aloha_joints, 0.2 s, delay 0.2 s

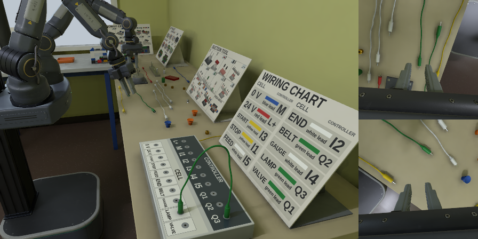R joints -51 40 -48 118 2 20 -39, 454 -155 895, 30 -8 -95, 70 -65 28, 26. L joints 20 38 31 92 -39 61 -54, 506 200 923, 1 -9 -100, -99 -14 0, 26. Torso joints 504. Base. Camera 379 -1270 1267, 23 88 -42, 97 -26 0
[0.341, 0.666, 0.542, 1.608, -0.681, 1.071, -0.949, 0.23, -0.893, 0.698, -0.833, 2.061, 0.029, 0.344, -0.678, 0.23, 0.504, 0.000, 0.000, 0.000]

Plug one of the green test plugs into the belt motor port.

[0.354, 0.631, 0.500, 1.626, -0.722, 1.097, -0.956, 0.23, -0.901, 0.871, -0.825, 1.883, -0.056, 0.535, -0.716, 0.23, 0.504, 0.000, 0.000, 0.000]
